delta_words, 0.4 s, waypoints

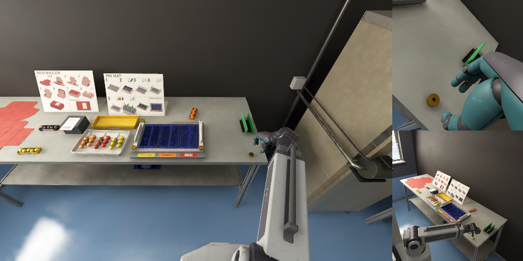R 341 721 574, 0 100 0, -20 0 98, 42, tips 15 19 122, 24 76 123, 6 76 122, -8 31 78, -19 32 71. Base. Head 1 46. Camera 832, 0 72 70, 100 0 0

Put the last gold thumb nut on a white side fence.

R right 11 near 5 ccw 3 close 1t500500500i500500500m500500500r500500500l501500500 B500500500 E500500
